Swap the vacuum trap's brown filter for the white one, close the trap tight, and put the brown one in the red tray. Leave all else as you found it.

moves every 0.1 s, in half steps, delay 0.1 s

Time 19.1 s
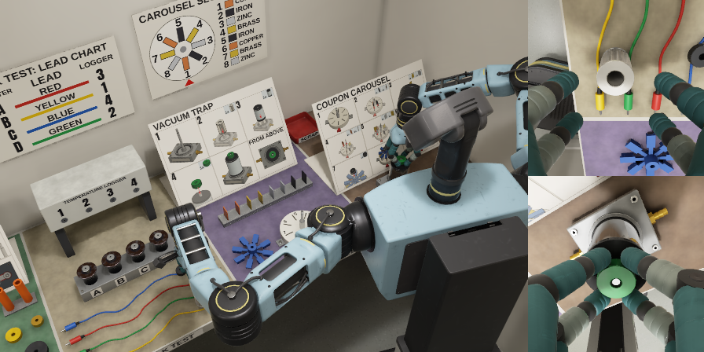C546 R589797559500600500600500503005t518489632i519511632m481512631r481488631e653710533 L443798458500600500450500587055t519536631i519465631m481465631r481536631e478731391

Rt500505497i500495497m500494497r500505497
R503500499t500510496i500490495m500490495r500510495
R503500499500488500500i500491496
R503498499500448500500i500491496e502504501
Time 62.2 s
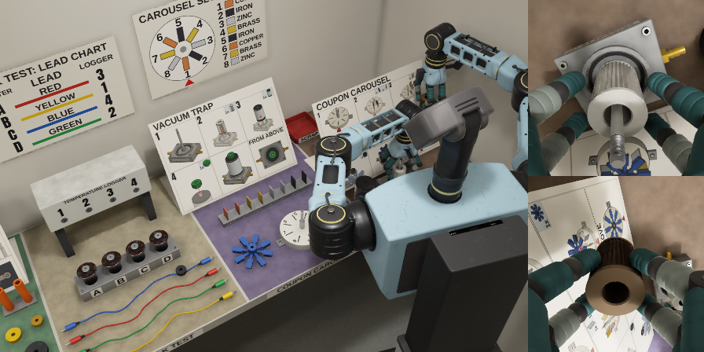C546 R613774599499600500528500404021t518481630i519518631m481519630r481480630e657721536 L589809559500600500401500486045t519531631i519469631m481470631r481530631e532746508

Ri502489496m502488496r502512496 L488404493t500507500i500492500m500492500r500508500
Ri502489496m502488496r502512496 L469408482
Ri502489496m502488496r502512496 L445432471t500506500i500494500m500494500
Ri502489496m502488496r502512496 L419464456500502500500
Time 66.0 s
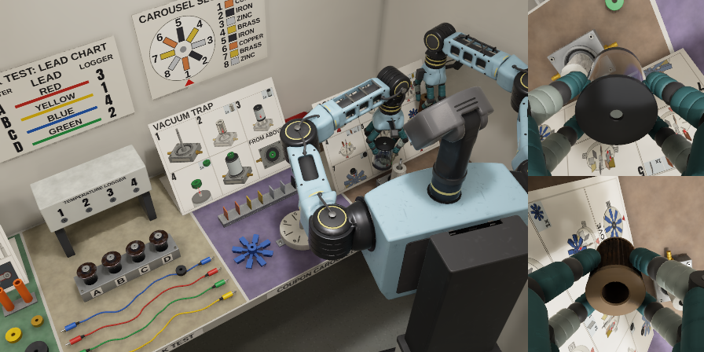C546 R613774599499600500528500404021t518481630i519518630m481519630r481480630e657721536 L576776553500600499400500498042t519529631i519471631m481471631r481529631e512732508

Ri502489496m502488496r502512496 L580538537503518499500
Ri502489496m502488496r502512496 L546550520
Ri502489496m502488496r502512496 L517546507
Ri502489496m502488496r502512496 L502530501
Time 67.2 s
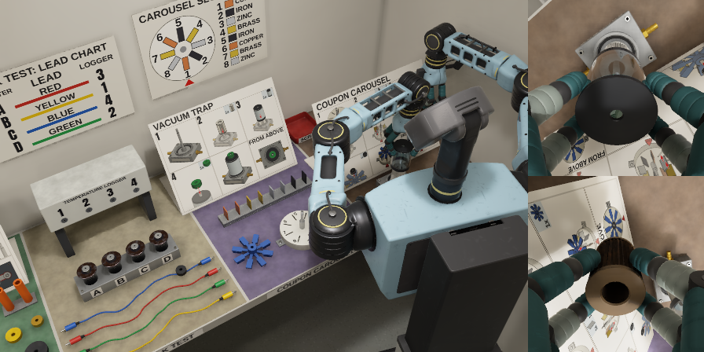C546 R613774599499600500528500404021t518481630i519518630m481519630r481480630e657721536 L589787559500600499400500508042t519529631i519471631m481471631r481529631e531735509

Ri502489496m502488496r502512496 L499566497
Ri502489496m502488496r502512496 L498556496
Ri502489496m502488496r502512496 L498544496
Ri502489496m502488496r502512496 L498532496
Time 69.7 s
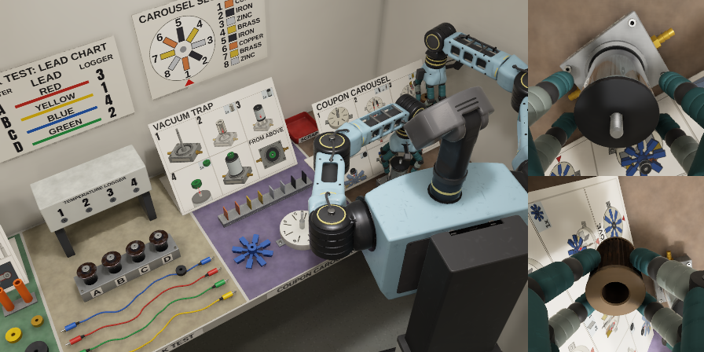C546 R613774599499600500528500404021t518481630i519518630m481519630r481480630e657721536 L589805559500600500400500508062t519539631i519461631m481461631r481539631e531743509

Ri502489497m502488496r502512496 L496416491
Ri502489496m502488496r502512496 L487414474
Ri502489496m502488496r502512496 L469440441500502500500
Ri502489496m502488496r502512496 L453474413
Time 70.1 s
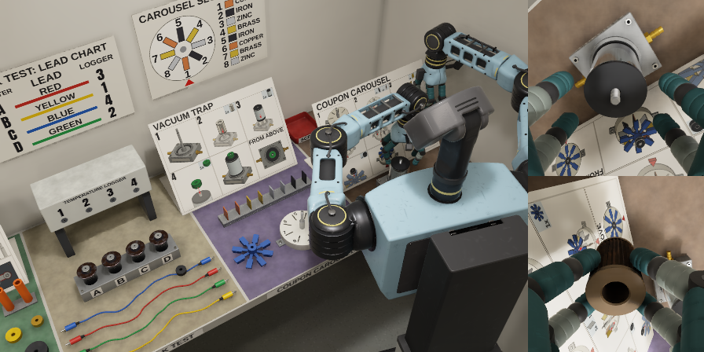C546 R613774599499600500528500404021t518481630i519518631m481519630r481480630e657721536 L589793558500600501400500508062t518539631i519461631m481461631r481539631e528738509

Ri502489496m502488496r502512496 L442496396
Ri502489496m502488496r502512496 L443514394497502501500
Ri502489496m502488496r502512496 L448540401
Ri502490496m502489496r502512496 L461566420496504500500t500495500i500505500m500505500r500495500
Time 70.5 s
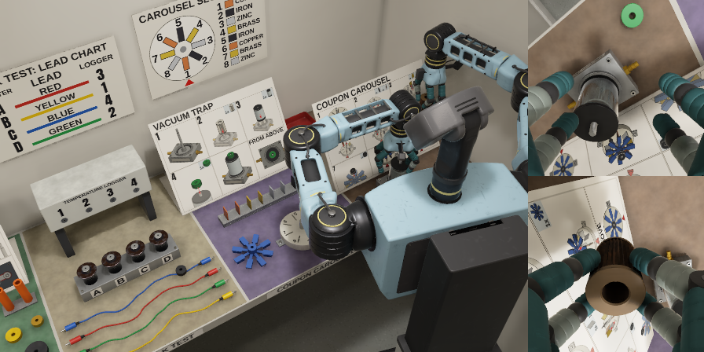C546 R612774599499600500528500404021t518481630i519518631m481519630r481480630e657721536 L580790543501600502400500509062t518539631i519461631m481461631r481539631e511738508

Ri502490496m502489496r502512496 L474592448
Ri502490496m502488496r502512496 L485596473497502501500t500495500i500505500m500505500r500495500
Ri502489496m502488496r502512496 L494584487t500495500i500505500m500505500r500495500
Ri502489497m502488496r502512496 L497558494t500499500i500501500m500501500r500499500
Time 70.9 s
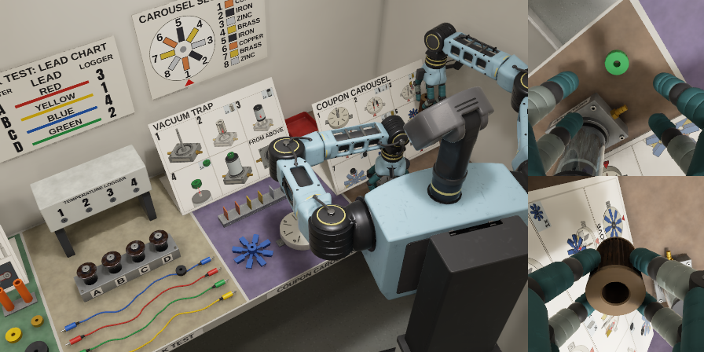C546 R613774599499600500528500404021t518481630i519518630m481519630r481480630e657721536 L575804533501600501401500511053t518534631i519465631m481465631r481535631e503744505

Ri502490497m502489496r502512496 L499530495t500496499i500507499m500507499r500494499
Ri502489497m502489496r502512496 L499510497t500498500i500503500m500503500r500497500
Ri502489496m502488496r502512496 Lt500496500i500506499m500506499r500495500
Ri502489496m502488496r502512496 Lt500500501i500500501m500500501r500500501
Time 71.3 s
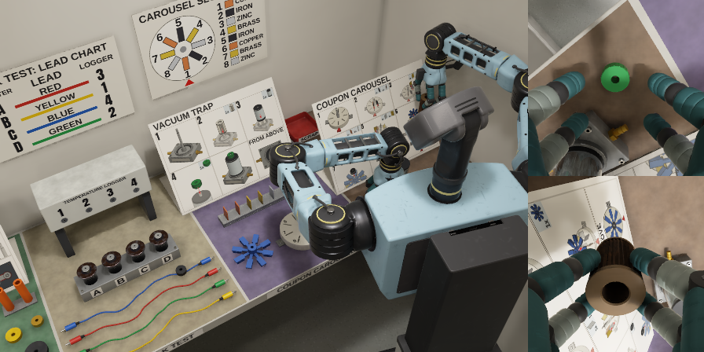C546 R613774599499600500528500404021t518481630i519518631m481519630r481480630e657721536 L575811532500600500401500511044t518530630i519470631m481470631r481530630e504748504

Ri502489496m502488496r502512496
Ri502490496m502489496r502512496 Li500498500
Ri502490496m502489496r502512496 L499502497t500495500i500505500m500505500r500495500
Ri502490496m502489496r502512496 L499514497t500489500i500508500r500489500
Ri502489497m502488496r502512496 L501530498t500493500i500505500m500506500r500493500
Ri502490497m502488496r502512496 L501546498t500495500i500505500m500506500r500495500
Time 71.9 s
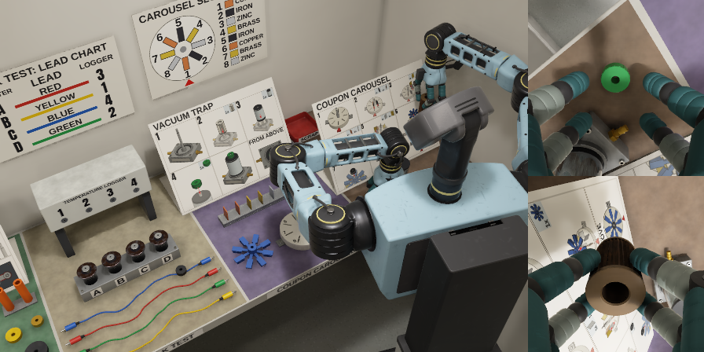C546 R613774599499600500528500404021t518481630i519518630m481519630r481480630e657721536 L575812532500600500401500511035t518525631i519474631m481474631r481526631e504748504

Ri502490497m502489496r502512496 L499556497498500499500t500495500i500505500m500506500r500495500
Ri502489496m502489496r502512496 L499552497t500495500i500505500m500506500r500495500
Ri502489496m502488496r502512496 L499540497t500495500i500505500m500506500r500495500
Ri502489496m502488496r502512496 L499522497t500495500i500505500m500506500r500495500
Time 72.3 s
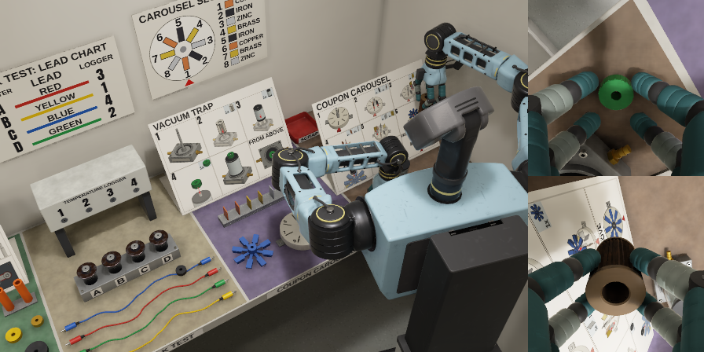C546 R613774599499600500528500404021t518481630i519518630m481519630r481480630e657721536 L575821532500600499401500511022t518518631i519480631m481480631r481519631e505752504

Ri502489496m502489496r502512496 Lt500495500i500505500m500506500r500495500
Ri502490497m502489496r502512496 Lt500495500i500505500m500506500r500495500
Ri502490497m502489496r502512496 L499500497t500495500i500505500m500506500r500495500
Ri502490497m502488496r502512496 Lt500494500i500505500m500501500r500495500
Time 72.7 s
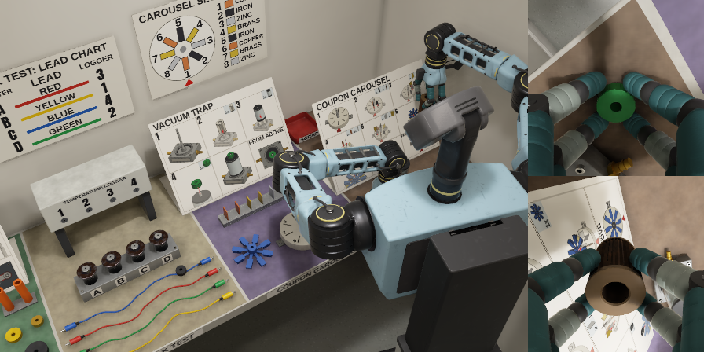C546 R613774599499600500528500404021t518481630i519518630m481519630r481480630e657721536 L575824532500600499401500511011t518512631i519486631m481487631r481513631e506753504

Ri502489496m502488496r502512496 Lt500494500i500505500r500499500
Ri502489496m502489496r502512496 Lt500498499i500502499m500504499r500497499
Ri502489496m502489496r502512496 L499488497t500496497i500506497m500510496r500493497
Ri502490497m502489496r502512496 L499464497t500494496i500509495m500513495r500489495
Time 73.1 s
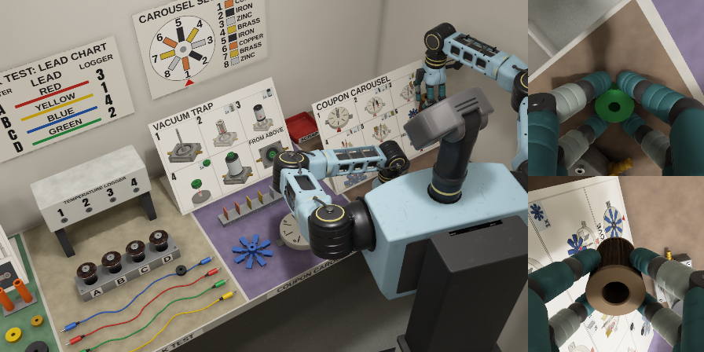C546 R613774599499600500528500404021t518481630i519518630m481519630r481480630e657721536 L575824532500600500401500511004t518508632i519489632m481487632r481511632e506753504

Ri502490497m502488496r502512496 L498430499i500510496
Ri502490497m502488496r502512496 L498398499t500494498m500511496
Ri502489496m502489496r502512496 L501376503500498500500i500508497m500511495r500492497
Ri502489496m502489496r502512496 L505366507500494500500t499493497i500508497m500512495r500492497
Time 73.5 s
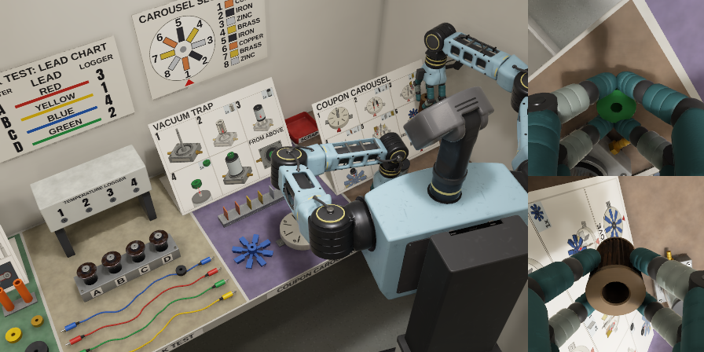C546 R613774599499600500528500404021t518481630i519518631m481519630r481480630e657721536 L575814532501600500401501511000t519507630i519494629m481492631r481505629e504749504

Ri502489496m502489496r502512496 L515376530499486502500t499493497i500507497m500512495r500492497
Ri502490497m502489496r502512496 L533404560499474502500
Ri502490497m502489496r502512496 L549438592499464502500r500492496
Ri502490497m502489496r502512496 L559468610500456500500i500508496
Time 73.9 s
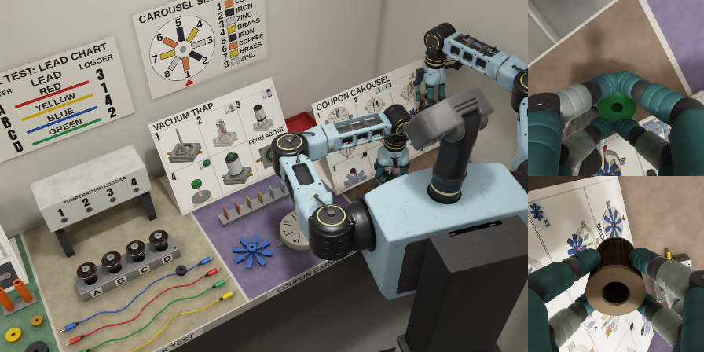C546 R612774599499600500528500404021t518481630i519518630m481519630r481480630e657721536 L578793537500600500400500503000t520505630i519495629m481493631r481505629e507740507

Ri502489496m502489496r502512496 L557490606501458498500
Ri502489496m502488496r502512496 L544508585503466499500
Ri502489496m502488496r502512496 L528514555504476500500
Ri502490497m502489496r502512496 L514512529
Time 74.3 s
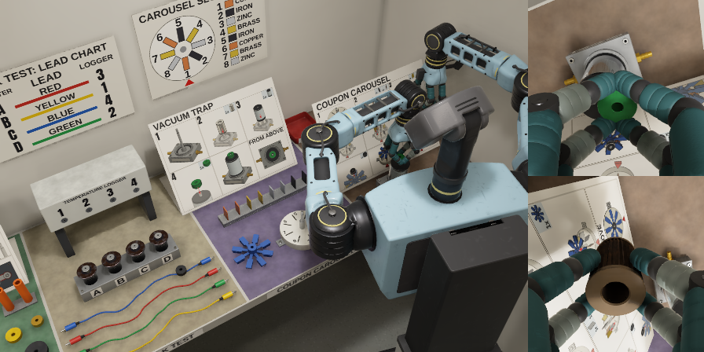C546 R613774599499600500528500404021t518481630i519518630m481519630r481480630e657721536 L587790555500600498402500480000t520504630i519494629m481494630r481506630e526737509

Ri502490497m502489496r502512496
Ri502490497m502489496r502512496
Ri502489496m502489496r502512496
Ri502489496m502489496r502512496
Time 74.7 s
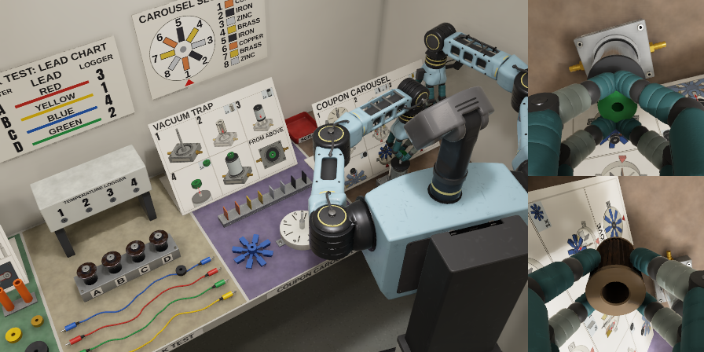C546 R613774599499600500528500404021t518481630i519518631m481519630r481481630e657721536 L589792559500600499403500474000t520504630i519494629m481494631r481507630e531738509

Ri502489496m502489496r502512496 L498502496
Ri502490497m502489496r502512496 L498506496
Ri502490497m502489496r502512496 L498512496503500499500
Ri502490497m502489496r502512496 L499516497
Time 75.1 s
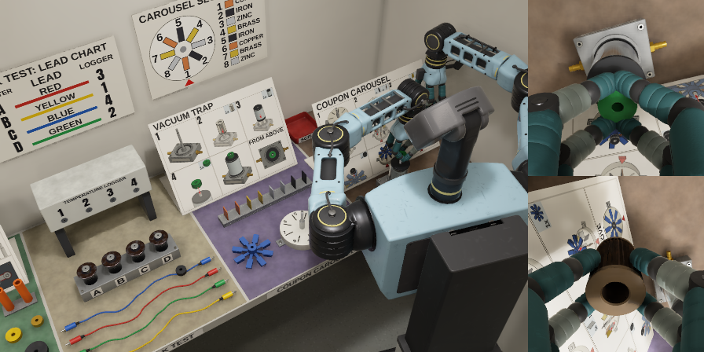C546 R613774599499600500528500404021t518481630i519518630m481519630r481481630e657721536 L589792559500600500403500474000t520504630i519494629m481494631r481507630e531738509

Ri502489496m502489496r502512496 L499518497
Ri502489496m502489496r502512496 L499518497
Ri503489496m502489496r502512496 L498514496
Ri503490497m503489496r502512496 L498508496
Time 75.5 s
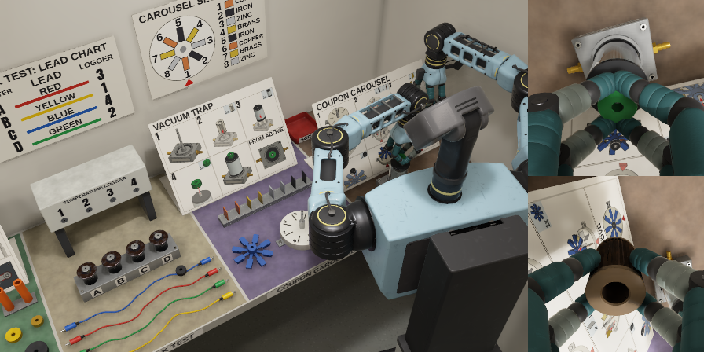C546 R613774599499600500528500404021t518481630i519518630m481519630r481480630e657721536 L589796559500600501403500474000t520504629i519494629m481494631r481507630e530739509

Ri503490497m503489496r502512496
Ri503490497m503489496r502512496
Ri503489496m503489496r502512496
Ri503489496m503489496r503512496
Ri503489496m503489496r503512496
Ri503490497m503489496r503512496
Ri503490497m503489496r503512496 L498502496498520499500
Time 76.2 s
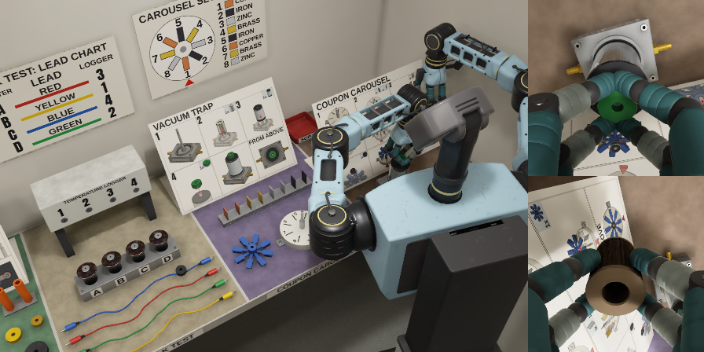C546 R613774599499600500528500404021t518481630i519518630m481519630r481480630e657721536 L589796559500600501403500474000t520504629i519494629m481494630r481506630e530740509

Ri503490497m503489496r503512496 L498502496498562499500
Ri503489496m503489496r503512495 L498502496500602500500
Ri503489496m503489496r503512495 L498502496500626500500
Ri503489496m503489496r503512496 L498502496500634500500
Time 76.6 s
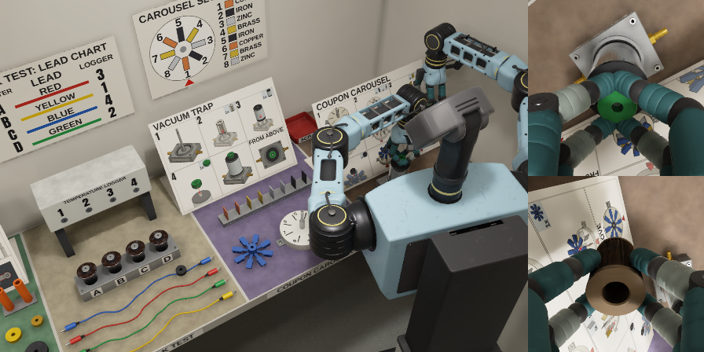C546 R613774599499600500528500404021t518481630i519518631m481519630r481481630e657721536 L589796559501600501401501512000t520504629i519494629m481494630r481507630e530740509

Ri503489496m503488496r503512496 L498502499499636502500
Ri503489496m503488496r503512496 L498502499499636502500
Ri503489496m503488496r503512496 L498502499500636500500
Ri503489496m503488496r503512496 L498502499500634500500
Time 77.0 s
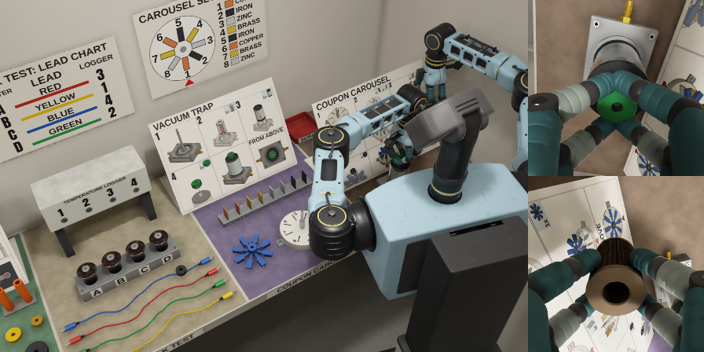C546 R613774599499600500528500404021t518481630i519518630m481519630r481481630e657721536 L589796559500600500440500580000t520504629i519494629m481494630r481507630e531739509

Ri503489496m503488496r503512496 L498502499500636500500
Ri503489496m503488496r503512496 L498502499500636500500
Ri503489496m503488496r503512496 L498502499500636500500
Ri503489496m503488496r503512496 L498502499502636501500
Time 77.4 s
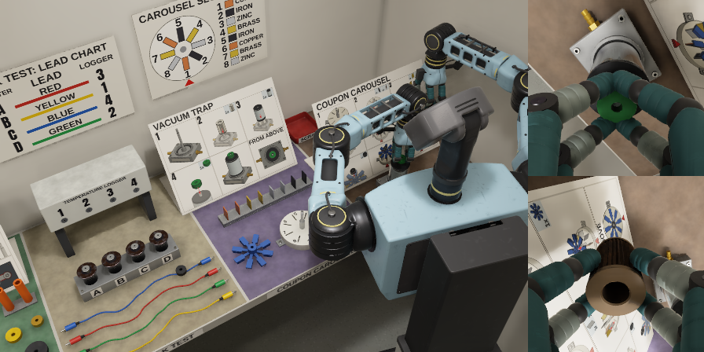C546 R613774599499600500528500404021t518481630i519518630m481519630r481481630e656721536 L589796559501600499517501599000t520503629i519493630m481494630r481507630e531739509

Ri503489496m503488496r503512496 L498502499502636501500
Ri503489496m503488496r503512496 L500502500500636500500
Ri503489496m503488496r503512496 L500502500500636500500
Ri503489496m503488496r503512496 L501502498501636498500
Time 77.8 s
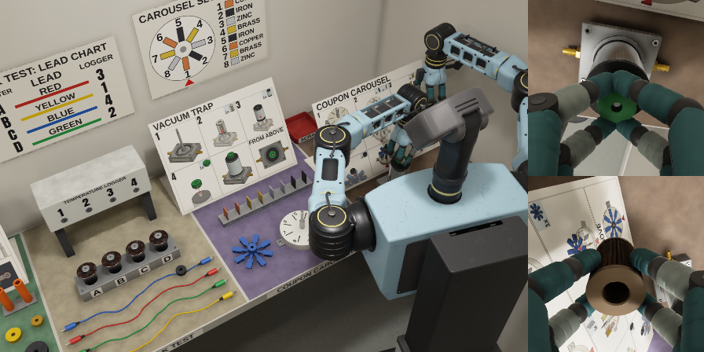C546 R613774599499600500528500404021t518481630i519518630m481519630r481481630e657721536 L589796559499600499583501556000t520503629i519493630m481494630r481507630e532738509

Ri503489496m503488496r503512496 L501502498501634498500
Ri503489496m503488496r503512496 L501502498501634498500
Ri503489496m503488496r503512496 L501502498500636500500
Ri503489496m503488496r503512496 L501502498500636500500
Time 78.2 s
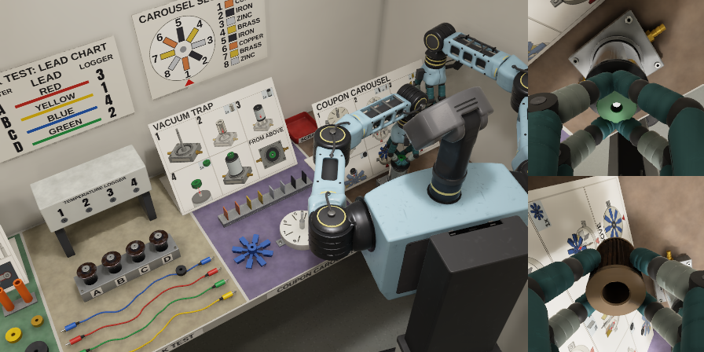C546 R612774599499600500528500404021t518481630i519518630m481519630r481481630e657721536 L589796559499600499598500480000t520503629i519493630m481494630r481507630e531738509

Ri503489496m503488496r503512496 L501502498500636500500
Ri503489496m503488496r503512496 L501502498501636498500
Ri503489496m503488496r503512496 L501502498501636498500
Ri503489496m503488496r503512496 L502502497501636498500
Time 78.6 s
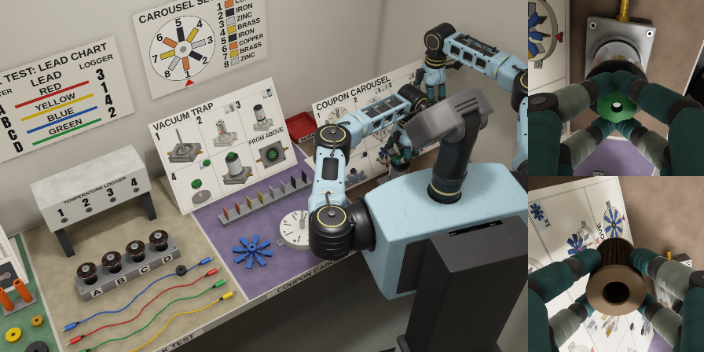C546 R612774599499600500528500404021t518481630i519518630m481519630r481481630e657721536 L589796559499600500553500415000t520503629i519493629m481494630r481507630e532738509

Ri503489496m503488496r503512496 L500502496500636500500
Ri503489496m503488496r503512496 L500502496500636500500
Ri503489496m503488496r503512496 L500502496500636500500
Ri503489496m503488496r503512496 L500502496498618499500t499497498i500508496m500510495r500491496
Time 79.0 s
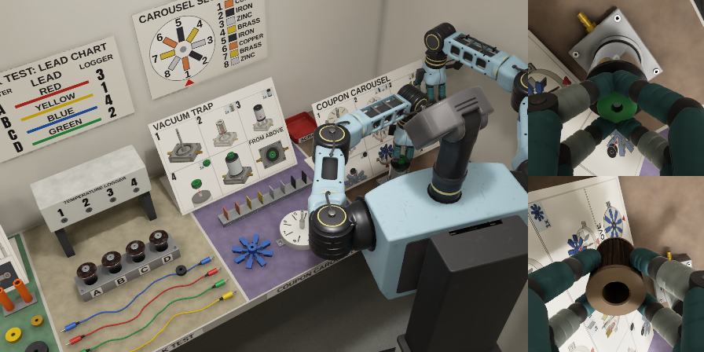C546 R613774599499600500528500404021t518481630i519518630m481519630r481481630e657721536 L589796559499600501475501403000t520503629i519493629m481494630r481507630e531737509

Ri503489496m503488496r503512496 L500502496498580499500t499503500i500501499m500502498r500498499
Ri503489496m503488496r503512496 L500502496498520499500t499511502i500493501m500492500r500507501
Ri503489496m503488496r503512496 L500502496500450500500t499513502i500489502m500489501r500510501
Ri503489496m503488496r503512496 L500500496500398500500t499514502i500488502m500488501r500511502
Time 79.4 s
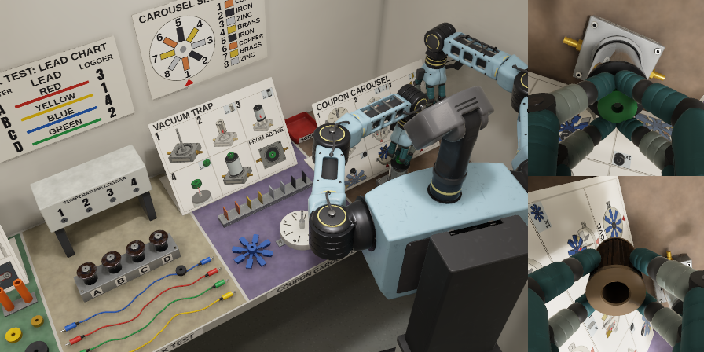C546 R613774599499600500528500404021t518481630i519518630m481519630r481481630e657721536 L589797559500600500440500420002t520509630i519491629m481491630r481509629e531737509

Ri503489496m503488496r503512496 L499500497500372500500t498509501i500490502m500490501r500511502
Ri503489496m503488496r503512496 L498498496500364500500t499502500i500496501m500496500r500506501
Ri503489496m503488496r503512496 L498498496501362498500i500500501m500499500r500501500
Ri503489496m503488496r503512496 L498498496503362499500t500498500i500501500m500501500r500498500
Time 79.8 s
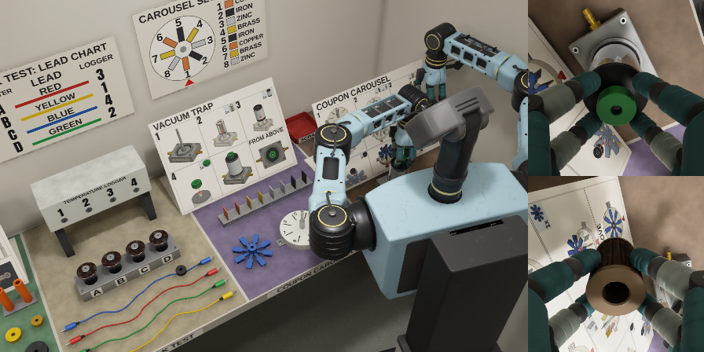C546 R613774599499600500528500404021t518481630i519518630m481519630r481481630e657721536 L589797559499600500510500401022t518519631i519481631m481481631r481520631e531737509

Ri503489496m503488496r503512496 L497498498502360501500
Ri503489496m503488496r503512496 L498498496500360500500i500501499m500501500
Ri503489496m503488496r503512496 L499498497500362500500
Ri503489496m503488496r503512496 L499498497500362500500
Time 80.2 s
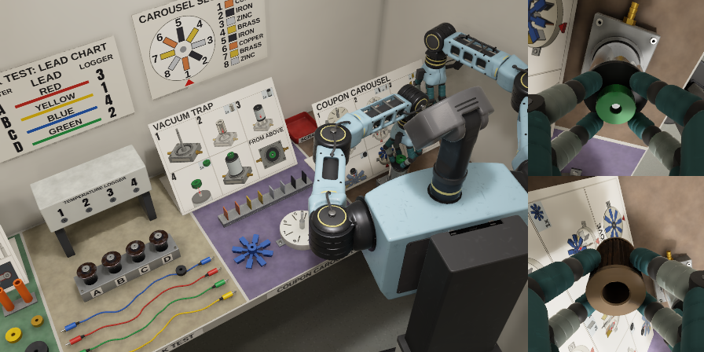C546 R613774599499600500528500404021t518481630i519518630m481519630r481481630e657721536 L589797559499600500581500441019t518518631i519482631m481482631r481518631e531737509

Ri503489496m503488496r503512496 L498498496500362500500e503508499
Ri503489496m503488496r503511496 L498498496500362500500
Ri503489496m503488496r503511496 L498498496502362501500
Ri503489496m503488496r503511496 L498498496502362501500
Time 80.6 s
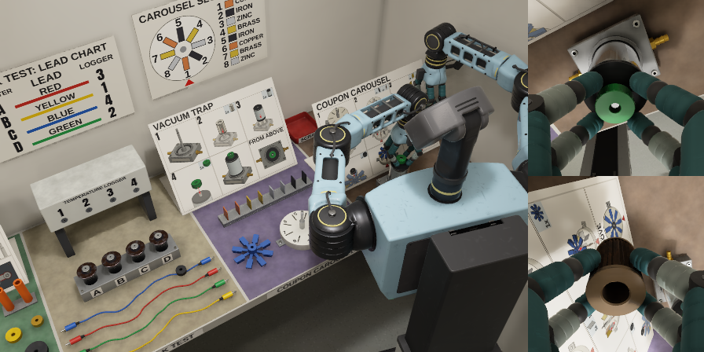C546 R613774599499600500528500404021t518481630i519518630m481519630r481481630e657721536 L589797559500600499598500520019t518518631i519483631m481482631r481517631e531738509

Ri503489496m503488496r503512496 L498498496500362500500
Ri503489496m503488496r503512496 L498498496500360500500
Ri503489496m503488496r503511496 L498498496500360500500
Ri503489496m503488496r503511496 L498498496500362500500
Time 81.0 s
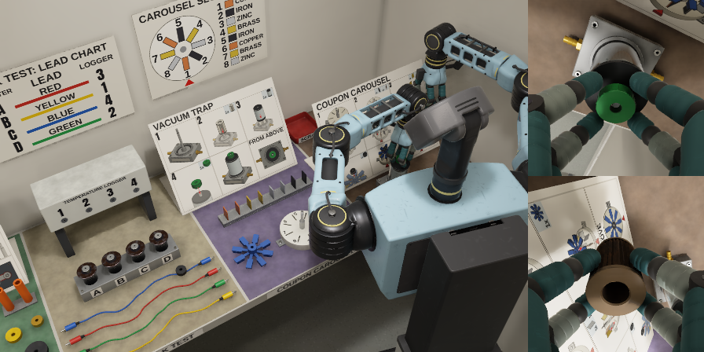C546 R613774599499600500528500404021t518481630i519518630m481519630r481481630e657721536 L589797559500600499551500586019t518518631i519483631m481482631r481517631e531738509

Ri503489496m503488496r503511496 L498498496500362500500
Ri503489496m503488496r503511496 L499498497500362500500
Ri503489496m503488496r503511496 L500498496500362500500
Ri503489496m503488496r503511496 L500498496500362500500
